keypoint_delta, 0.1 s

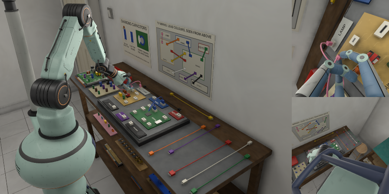R -147 692 1372, 56 77 30, -65 64 -42, 18, tips 0 28 99, 12 0 143, -11 1 143. Base. Camera 758, -4 49 87, 100 8 0

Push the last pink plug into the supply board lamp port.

R500503500490510494510490506i487499494m513499494 B500500500
